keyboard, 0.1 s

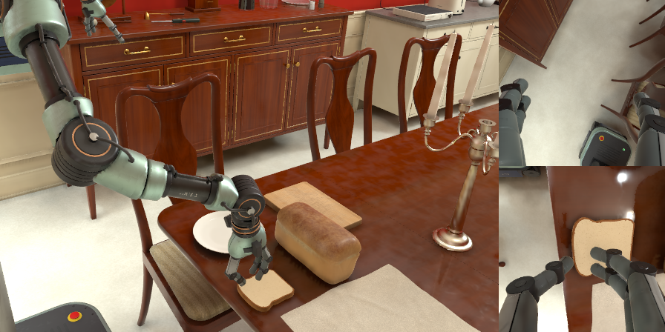R 37 752 877, 9 98 15, 80 -16 57, 21, tips 0 -19 146, 12 19 147, -12 18 147. L -493 447 1787, 19 90 39, 86 4 -51, 126, tips 0 75 145, 12 -74 147, -12 -74 147. Camera 1584, 2 47 88, 100 -5 0

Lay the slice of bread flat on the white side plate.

R> f8
